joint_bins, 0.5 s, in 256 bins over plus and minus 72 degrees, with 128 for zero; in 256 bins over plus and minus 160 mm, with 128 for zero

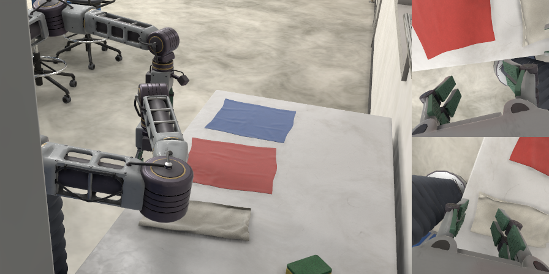R joints 82 40 -83 116 -94 94 23, 467 -83 106, -1 0 -100, 79 -62 -1, 59. L joints 107 34 -102 94 -76 87 -158, 581 108 188, -1 0 -100, -59 -81 0, 96. Torso joints 375. Camera -47 -1269 889, 44 77 -46, 88 -47 5

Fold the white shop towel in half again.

125 131 125 131 123 125 125 87 128 128 128 128 128 128 128 218 128
